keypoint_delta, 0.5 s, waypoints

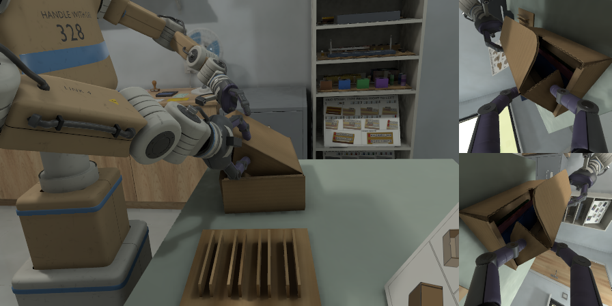R 14 239 697, 42 41 81, 11 -91 40, 30, tips 0 -23 144, 0 24 145. L 23 239 902, 35 41 -84, -9 91 41, 47, tips 0 33 146, 0 -31 147. Base. Camera 1169, -2 33 94, 100 7 0

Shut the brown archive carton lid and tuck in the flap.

R500502500501485507497517494t500502500i500496500 L510491496481527515487513494t500507500i500490499 B500500500
